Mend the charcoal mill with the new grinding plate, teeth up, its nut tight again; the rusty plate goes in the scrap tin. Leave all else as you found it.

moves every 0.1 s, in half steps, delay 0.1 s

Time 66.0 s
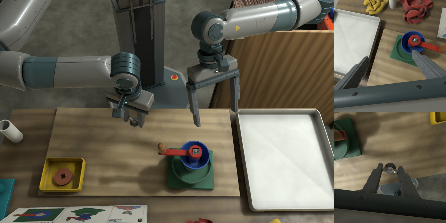C561 R481703347500600501405500531041e398636354 L544686347517586452406500466115e612632417

R613432436499462499500 L590514583484532496500
R613436436497462500500 L571510565487526496500
R615444434497462500500 L544504543491516498500
R615454432497462500500 L522502523
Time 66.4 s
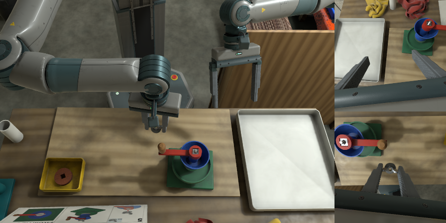C561 R496693338500600501401500513041e412632351 L556688359511581443402500481115e626634432

R612470429499464499500 L506502511500504500500
R606490435499468499500 L500500503
R588508445499476499500
R565520462496484499500
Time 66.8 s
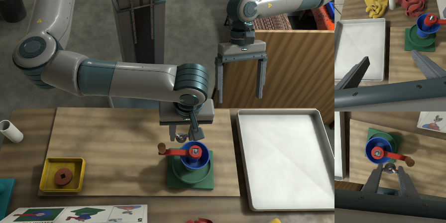C561 R515688327500600501400500493041e433628349 L559688362509580441401500485115e630635438

R539522476
hold
hold
hold
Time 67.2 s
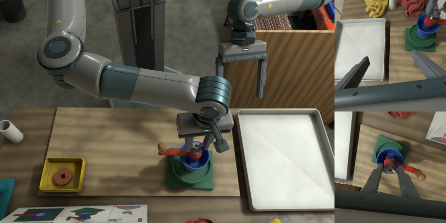C561 R524691322500600500401500486041e443629350 L560688362509580441401500485115e630635438

R499500501
hold
hold
hold
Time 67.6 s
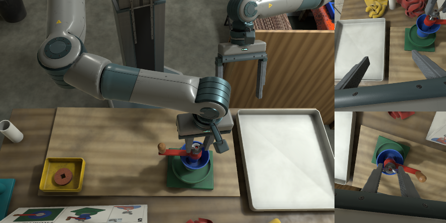C561 R524691322500600500401500486041e444629350 L559688362509581441401500485115e630635438

R496498502 L496498502
hold
L494498500
hold
